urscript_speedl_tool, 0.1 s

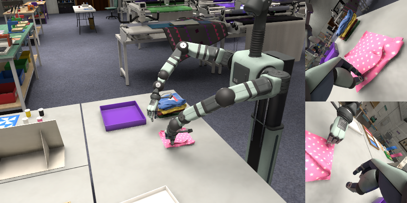R -12 790 1391, 0 100 0, -46 0 -89, 15, tips 13 20 104, 13 59 105, 6 37 62, -8 34 55. L 86 868 1244, 0 100 0, 27 0 -96, 0, tips 14 -32 104, 15 -43 104, 5 -38 53, -8 -36 47. Base. Camera 893, -1 44 90, 100 3 0

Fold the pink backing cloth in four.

speedl(in_tool([0.000, 0.000, 0.000, 0.00, 0.00, 0.00]), a=5) # right
rq_move(208) # right
set_thumb([0.000, 0.000, 0.000]) # right
set_index([0.000, 0.000, 0.000]) # right
set_middle([0.000, 0.000, 0.000]) # right
set_ring([0.000, 0.000, 0.000]) # right
speedl(in_tool([0.005, -0.001, -0.023, 0.00, 0.00, 0.00]), a=5) # left
rq_move(255) # left
set_thumb([0.000, 0.000, 0.000]) # left
set_index([0.000, 0.000, 0.000]) # left
set_middle([0.000, 0.000, 0.000]) # left
set_ring([0.000, 0.000, 0.000]) # left
set_base([0.000, 0.000, 0.00])
